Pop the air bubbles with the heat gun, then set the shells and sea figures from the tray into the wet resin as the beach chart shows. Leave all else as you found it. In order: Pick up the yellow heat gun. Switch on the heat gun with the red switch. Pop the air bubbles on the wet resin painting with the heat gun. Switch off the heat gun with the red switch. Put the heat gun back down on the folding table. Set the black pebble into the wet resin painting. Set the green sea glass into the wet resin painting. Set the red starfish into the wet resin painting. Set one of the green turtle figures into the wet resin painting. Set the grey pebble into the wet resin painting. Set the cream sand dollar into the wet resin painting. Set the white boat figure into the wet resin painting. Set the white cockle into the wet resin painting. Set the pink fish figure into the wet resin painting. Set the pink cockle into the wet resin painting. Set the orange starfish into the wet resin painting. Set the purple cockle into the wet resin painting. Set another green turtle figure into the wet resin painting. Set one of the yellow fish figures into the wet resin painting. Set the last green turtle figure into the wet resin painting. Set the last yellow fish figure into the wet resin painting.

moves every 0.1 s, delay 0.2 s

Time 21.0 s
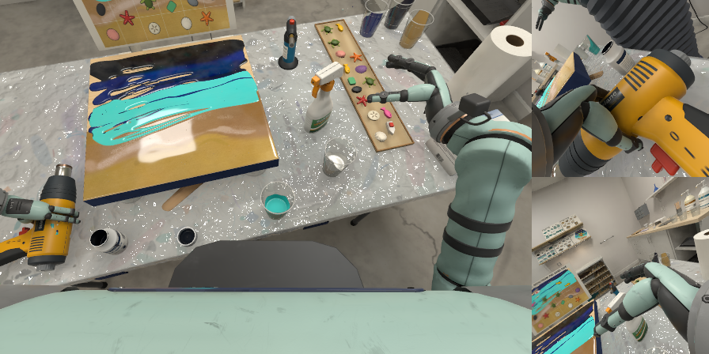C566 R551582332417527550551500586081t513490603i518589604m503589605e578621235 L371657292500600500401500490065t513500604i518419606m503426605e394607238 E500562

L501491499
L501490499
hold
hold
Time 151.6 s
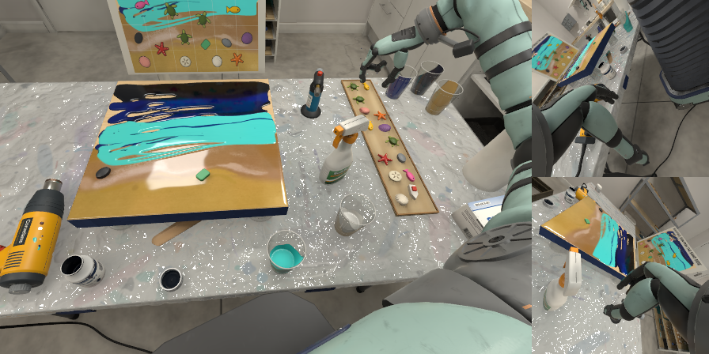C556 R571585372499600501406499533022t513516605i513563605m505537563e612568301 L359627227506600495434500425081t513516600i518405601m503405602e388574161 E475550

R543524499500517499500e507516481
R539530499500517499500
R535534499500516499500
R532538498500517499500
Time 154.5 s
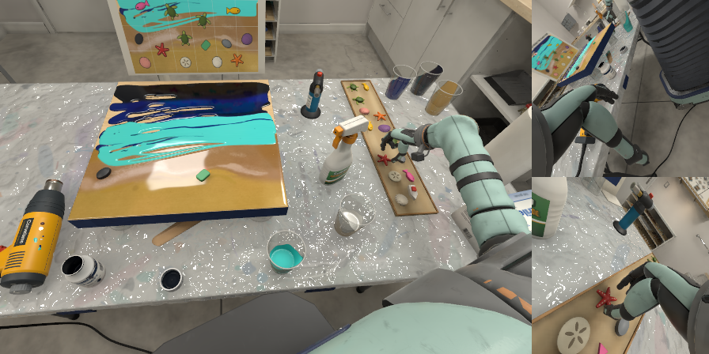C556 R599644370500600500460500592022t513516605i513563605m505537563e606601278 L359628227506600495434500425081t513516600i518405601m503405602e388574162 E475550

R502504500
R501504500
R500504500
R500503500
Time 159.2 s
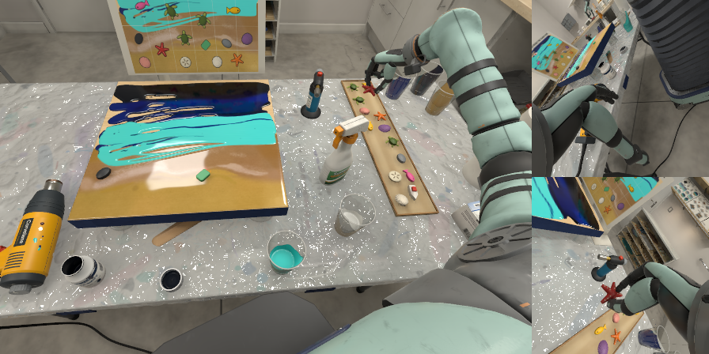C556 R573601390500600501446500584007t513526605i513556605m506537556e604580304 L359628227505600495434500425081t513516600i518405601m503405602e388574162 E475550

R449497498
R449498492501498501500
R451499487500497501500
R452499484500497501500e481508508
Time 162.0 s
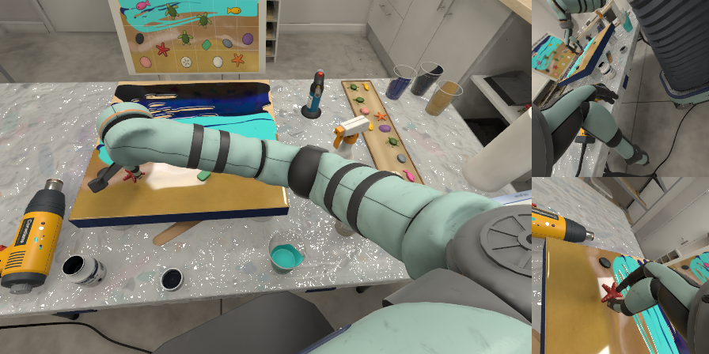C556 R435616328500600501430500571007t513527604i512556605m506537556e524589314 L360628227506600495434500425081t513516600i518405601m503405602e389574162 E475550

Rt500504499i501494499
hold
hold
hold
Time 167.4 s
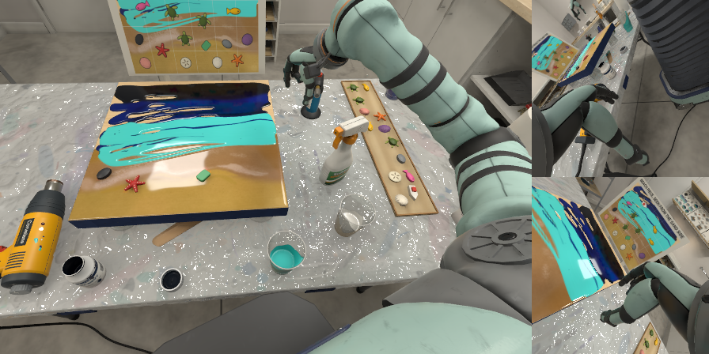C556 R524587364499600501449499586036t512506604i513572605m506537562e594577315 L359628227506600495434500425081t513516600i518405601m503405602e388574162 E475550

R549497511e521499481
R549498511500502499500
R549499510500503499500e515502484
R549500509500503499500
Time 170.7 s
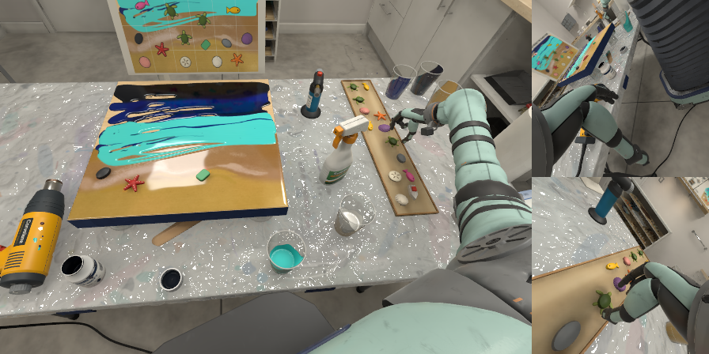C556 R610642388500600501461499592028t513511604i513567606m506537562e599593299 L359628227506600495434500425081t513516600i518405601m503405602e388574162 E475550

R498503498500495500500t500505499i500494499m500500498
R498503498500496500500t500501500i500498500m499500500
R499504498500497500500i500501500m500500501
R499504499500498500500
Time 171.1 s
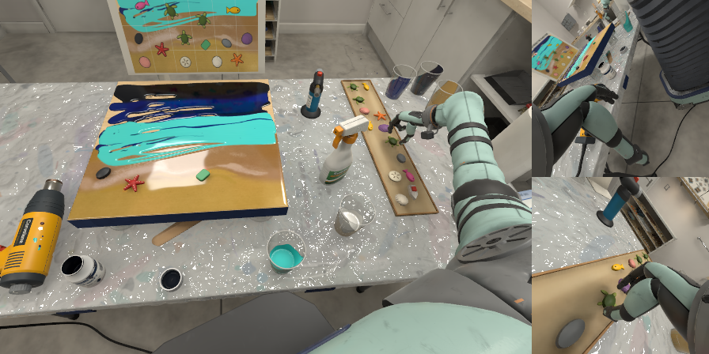C556 R610643387500600501455499589023t513514604i513563605m506537562e598593300 L359628227505600495434500425081t513516600i518405601m503405602e388574162 E475550

R499503499500498500500m500500501
R500503498
R500504499
R500504499
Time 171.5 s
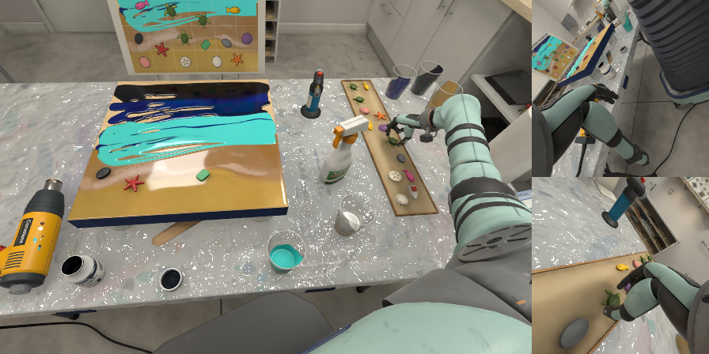C556 R609646387500600501452499588023t513515604i513564605m505536562e597593301 L359628227506600495434500425081t513516600i518405601m503405602e388574162 E475550

R501504499
R501504499
hold
R500499499
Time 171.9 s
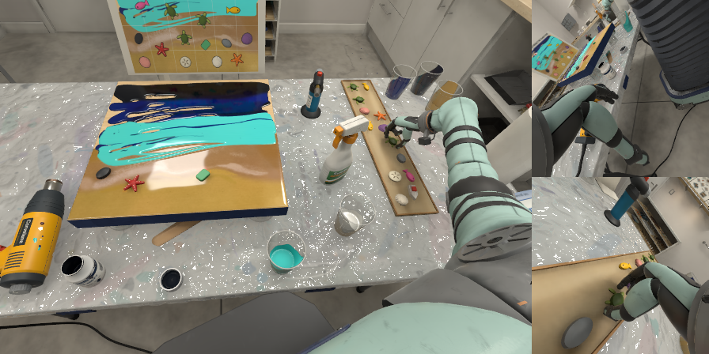C556 R609648387500600501451499587023t513515604i513564605m505536563e596593301 L359628227506600495434500425081t513516600i518405601m503405602e388574162 E475550

Rt500501500
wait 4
R501498499t500501500i500499500
Rt500505500i500495500
R501498500
Rt500505500i500495500
R501498499t500504500i500495500
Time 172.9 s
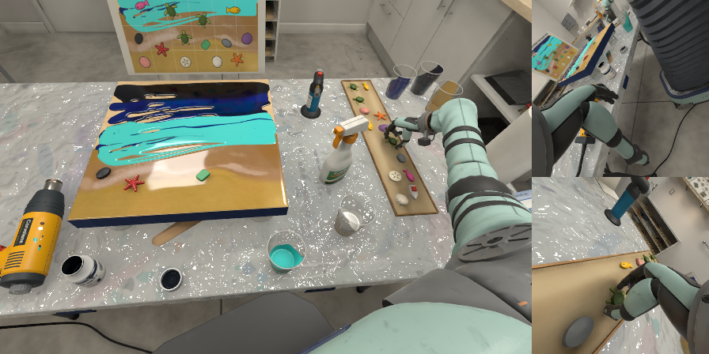C556 R609649387500600501452499587020t513516604i513562605m505536563e596593301 L359628227506600495434500425081t513516600i518405601m503405602e388574162 E475550

Rt500504500i500495500
Rt500504500i500495500
Rt500504500i500495500
Rt500502499i500497499
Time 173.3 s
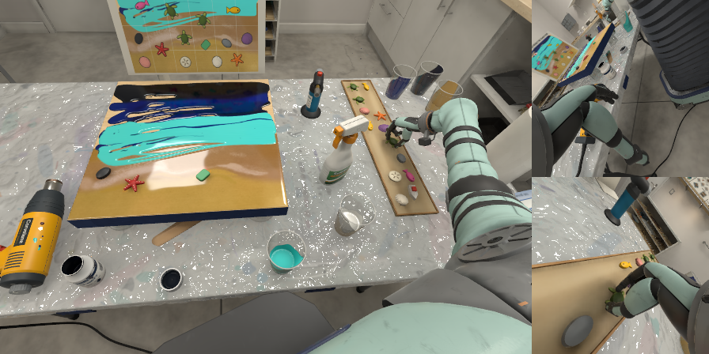C556 R609648387500600501452499587012t513522605i513556605m505536563e596593301 L359628227506600495434500425081t513516600i518405601m503405602e388574162 E475550

Rt500503499i501496499m500500498
R500499499t500506499i501495499m500500497
R499499499
Rm500500497
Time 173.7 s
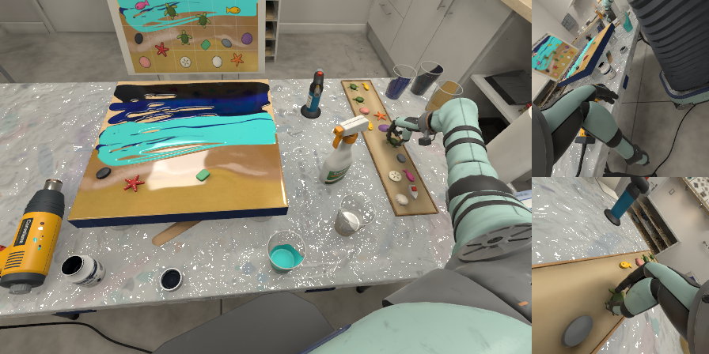C556 R609648387500600501452499587009t513523604i513554605m505536562e596593301 L359628227506600495434500425081t513516600i518405601m503405602e388574162 E475550

Ri500496499
Ri500496499m500500498
hold
Rt501505499i501495499m500500499
Ri501494499m500500499
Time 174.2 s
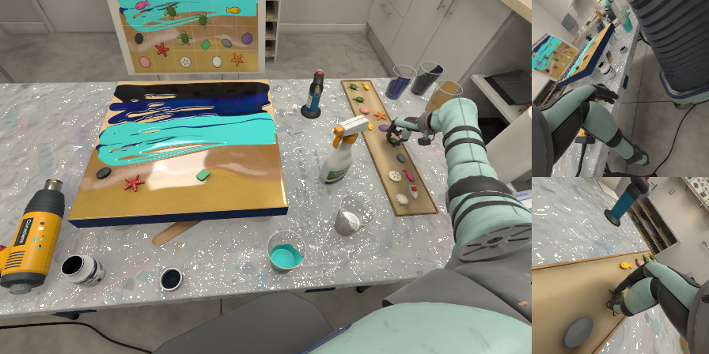C556 R609648387500600501452499587006t513525605i513552605m505537557e596593301 L359628227506600495434500425081t513516600i518405601m503405602e388574162 E475550

Rt501506499m500500498
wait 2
R501498499
R501496499
R501494499i501494498
R500492500t499503499
R500491500t499502499i500498499
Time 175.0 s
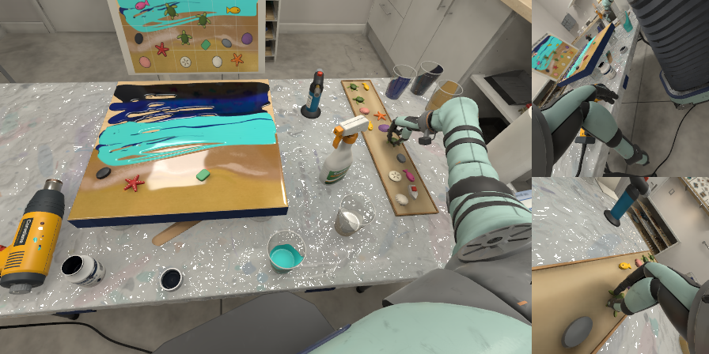C556 R609648387500600501452500588001t513529604i514548605m505537556e597593301 L359628227506600495434500425081t513516600i518405601m503405602e388574162 E475550

R500500499t499501501i499500502m500500507
hold
Rt500501501i500498501
R501499499t500504500i501496499
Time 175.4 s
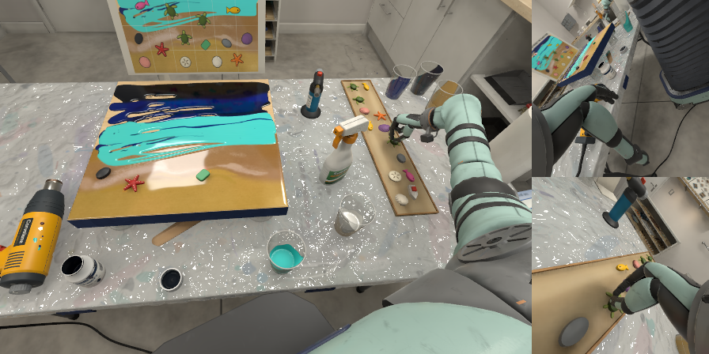C556 R609646387500600501452500588000t513532603i514545604m505536557e597593301 L359628227505600495434500425081t513516600i518405601m503405602e388574162 E475550

Rt500505500
R501498499500501500500t500497500i499505500
R500498499500503500500t500490500i499511500
R500498499500505500500t500485500i499515500
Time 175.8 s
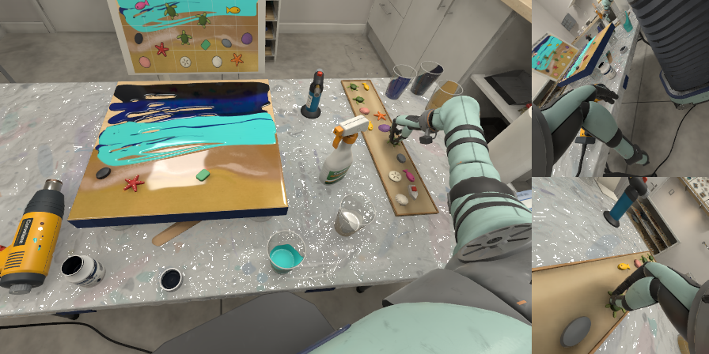C556 R609647386500600501452499588000t513534605i514544605m505537562e597593301 L359628227505600495434500425081t513516600i518405601m503405602e388574162 E475550

R500497499500509500500t500485500i499515500
R500496499500512500500
R500496499501515500500
R500496499501517500500
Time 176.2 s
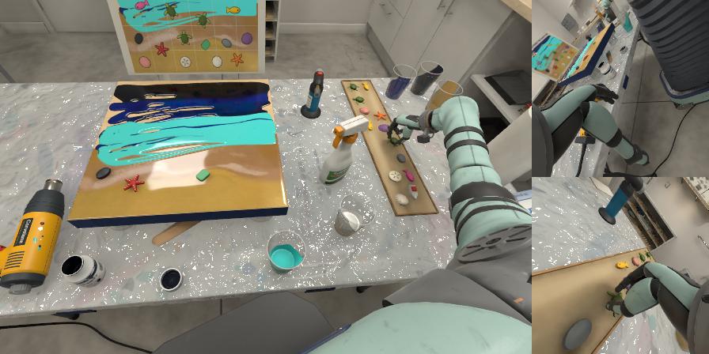C556 R609646386500600500459500591014t513521605i513558605m505537563e598594298 L359628227506600495434500425081t513516600i518405601m503405602e388574162 E475550

R500496500500517500500
R500496500500517500500
R500496499500517500500
R500495499501516500500
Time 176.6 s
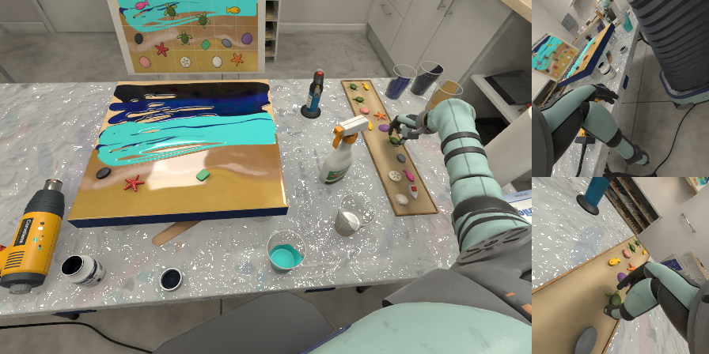C556 R609645387501600500486500599021t513516605i513563605m505537563e599598293 L359628227506600495434500425081t513516600i518405601m503405602e388574162 E475550

R501495500502512499500
R501496500503506497500
R501497499505497496500
R501498499506489495500
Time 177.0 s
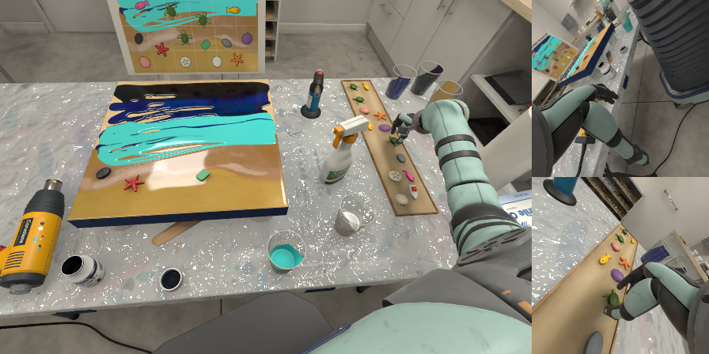C556 R609643387502600502507498600021t513516605i513563605m505537563e598600290 L359628227506600495434500425081t513516600i518405601m503405602e388574162 E475550

R501499500507485494500
R501499500507485494500
R502499499506485494500
R501498500507485494500
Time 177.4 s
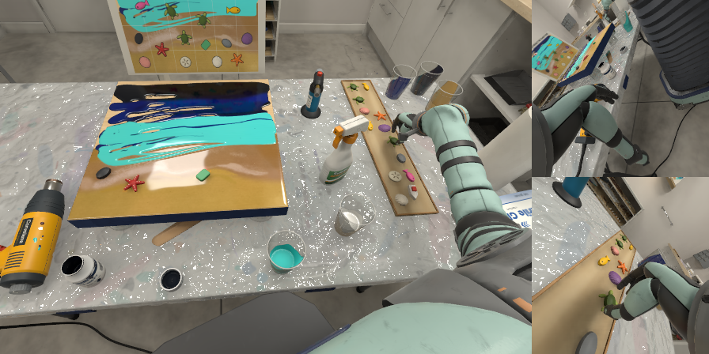C556 R609643387508599511493490599021t513516605i513563605m505537563e600601288 L359628227506600495434500425081t513516600i518405601m503405602e388574162 E475550

R501498500507485495500
R502499499506486495500
R502499499506488495500
R502498499505490496500
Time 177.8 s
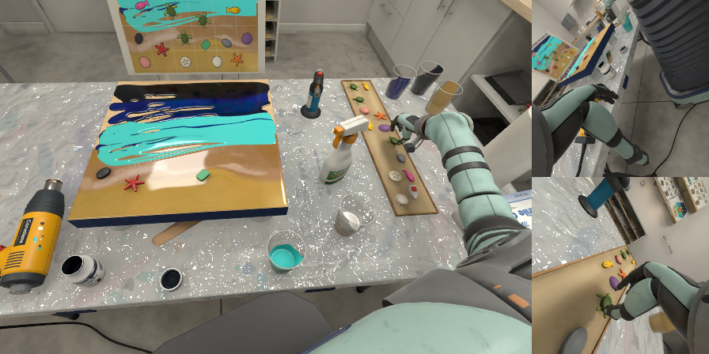C556 R610643388513596523469482593021t513516605i513563605m505537563e603600285 L359628227506600495434500425081t513516600i518405601m503405602e388574162 E475550

R501498500503492497500
R500498500502495498500
hold
R501499499
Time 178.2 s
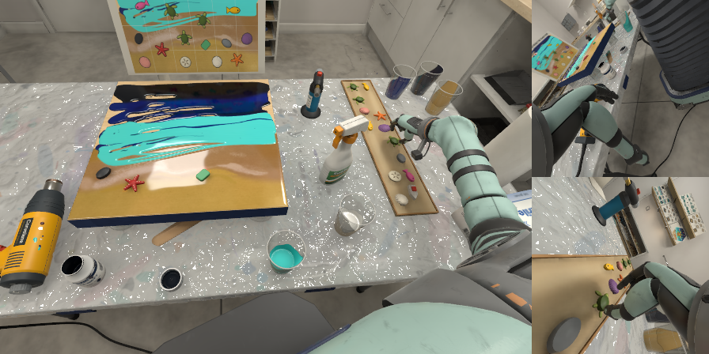C556 R611643388515593532454478586021t513516605i513563605m505537563e604599285 L359628227506600495434500425081t513516600i518405601m503405602e388574162 E475550

hold
hold
R500498499499502501500
R500499499499504502500
R500499499498508502500
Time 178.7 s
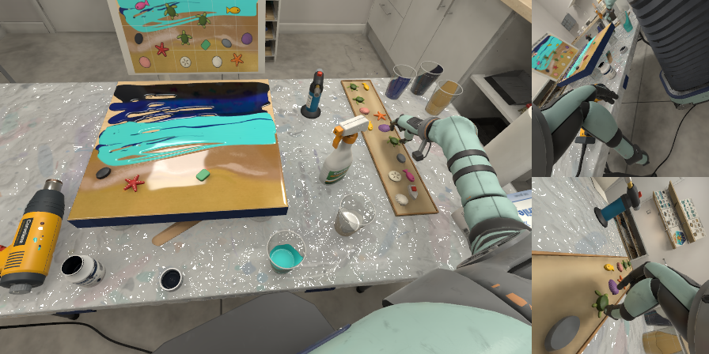C556 R611643388515593533452477585021t513516605i513563605m505537563e604599284 L359628227506600495434500425081t513516600i518405601m503405602e388574162 E475550

R500498499497511503500
R501498500497513504500
R501498500496515504500
R501498500496516504500
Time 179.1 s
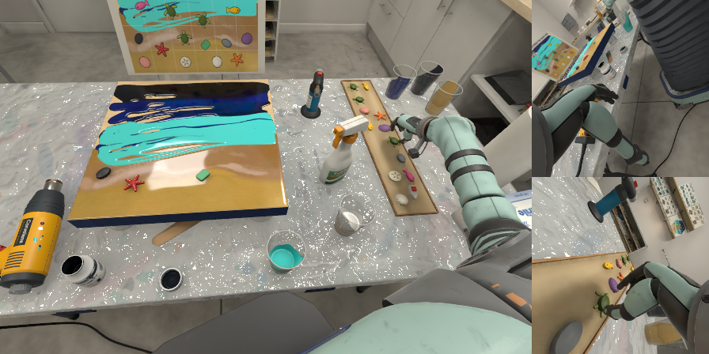C556 R610643388516595528463479590021t513516605i513563605m505537563e604600284 L359628227506600495434500425081t513516600i518405601m503405602e388574162 E475550

R501498500496516505500
R501498500496516505500
R501498500496516505500
R501498500495516504500
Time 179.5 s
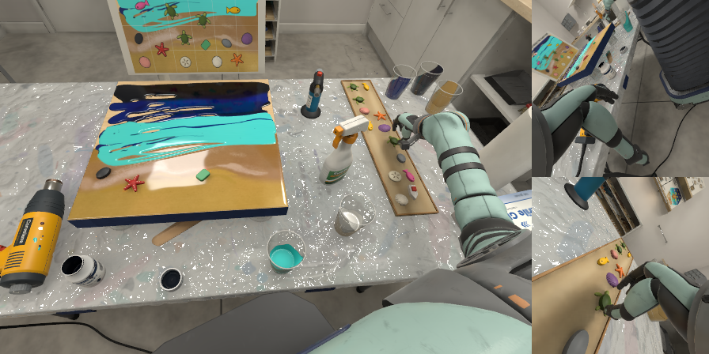C556 R611643388514597519487483598021t513516605i513563605m505537563e601601285 L359628227506600495434500425081t513516600i518405601m503405602e388574162 E475550

R502498500495516504500
R501498500496516505500e486504510
R501498500496516504500
R501499500495516504500
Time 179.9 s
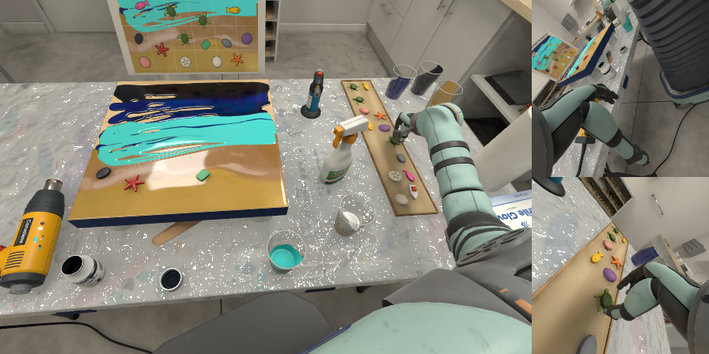C556 R611643388510599508516491598021t513516605i513563605m505537563e595603290 L359628227506600495434500425081t513516600i518405601m503405602e388574162 E475550

R501499500496516504500
R501501500498514504500
R500503499500512503500
R500502499501509502500
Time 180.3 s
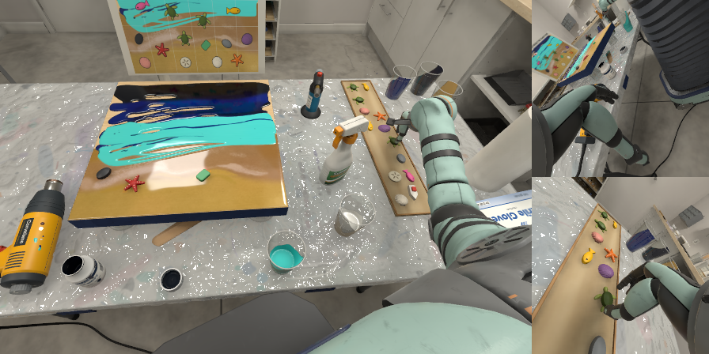C556 R611643388504600501537498593021t513516605i513563605m505537563e591604294 L359628227506600495434500425081t513516600i518405601m503405602e388574162 E475550

R501500499501506501500
R501500499500503501500
hold
hold
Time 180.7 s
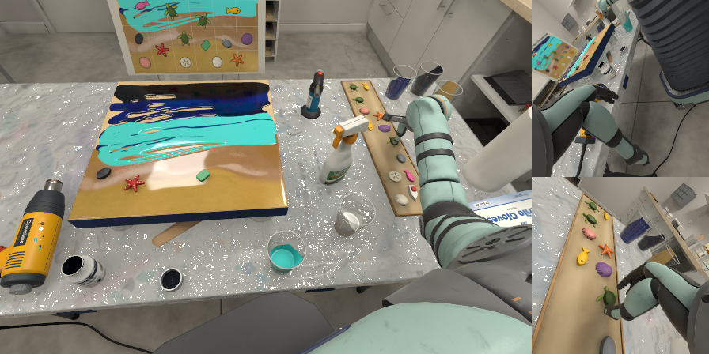C556 R611644388501600501550499587021t513516605i513563605m505537563e588605295 L359628227506600495434500425081t513516600i518405601m503405602e388574162 E475550

hold
R500499500
R500500500
R500502500
R501503501500500499500
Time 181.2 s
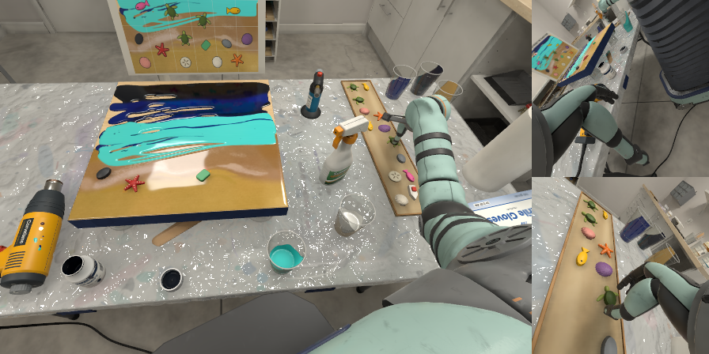C556 R611645388500600500551500586021t513516605i513563605m505537563e588605295 L359628227506600495434500425081t513516600i518405601m503405602e388574162 E475550

R501504501
R501504500
R501504500
R501503500
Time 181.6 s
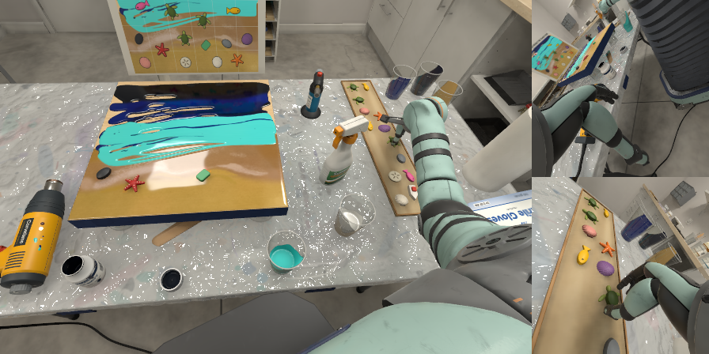C556 R611647389501600500551499586021t513516605i513563605m505537563e588604296 L359628227506600495434500425081t513516600i518405601m503405602e388574162 E475550

R501502499500501500500
hold
R500500499
hold
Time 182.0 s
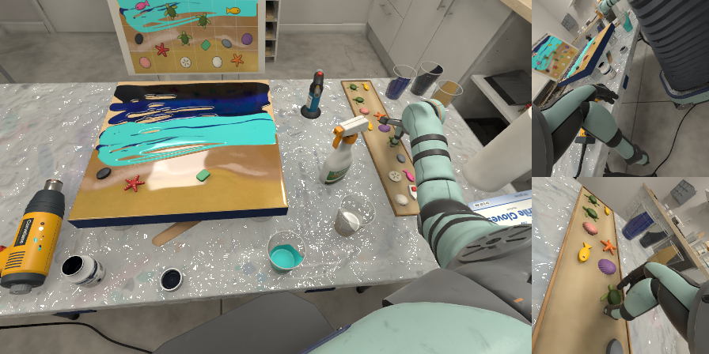C556 R611649389501600500551499586021t513516605i513563605m505537563e588604296 L359628227506600495434500425081t513516600i518405601m503405602e388574162 E475550

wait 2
Rt500506500i500495500
hold
Rt500506500i500494500
Rt500505500i500494500
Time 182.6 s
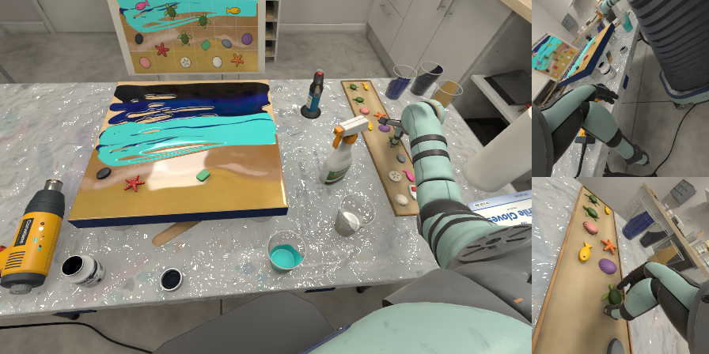C556 R611649389501600500551499586020t513517605i512562605m505537563e588605296 L359628227506600495434500425081t513516600i518405601m503405602e388574162 E475550

Rt500505500i500494500
Rt500499500i501494500
Rt500503499i501495499
Rt501506498i501494498m500500497
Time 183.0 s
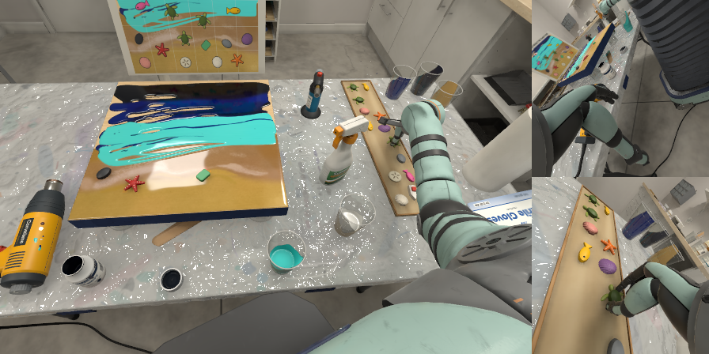C556 R611649389501600500551499586011t513523605i512556606m505537563e588605296 L359628227506600495434500425081t513516600i518405601m503405602e388574162 E475550

Rt501508498
R500498500t501509498i501494498
R500495500t500508499m500500497
R501492500
